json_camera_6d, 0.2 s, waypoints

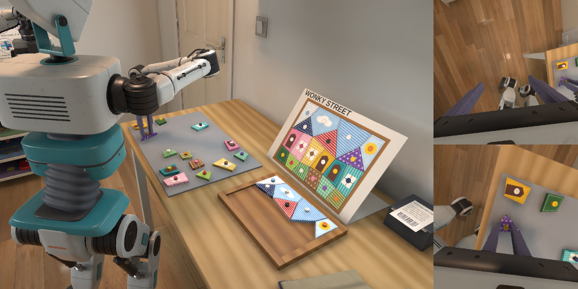R -310 -59 1325, 0 86 52, 79 -32 52, 30. L -686 -252 1202, 0 85 52, 93 -19 32, 128. Base. Camera 1451, 0 -86 -52
{"right": {"position": [-0.310, -0.059, 1.325], "rotation": [-0.607, -0.410, 0.681, 0.795, -0.315, 0.519], "gripper": 0.030}, "left": {"position": [-0.686, -0.252, 1.202], "rotation": [-0.368, -0.484, 0.794, 0.930, -0.189, 0.316], "gripper": 0.128}, "base": [0.000, 0.000, 0.000]}

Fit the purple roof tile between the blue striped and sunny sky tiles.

{"right": {"position": [-0.310, -0.057, 1.326], "rotation": [-0.606, -0.412, 0.680, 0.795, -0.315, 0.518], "gripper": 0.030}, "left": {"position": [-0.686, -0.252, 1.202], "rotation": [-0.368, -0.484, 0.794, 0.930, -0.189, 0.316], "gripper": 0.128}, "base": [0.000, 0.000, 0.000]}
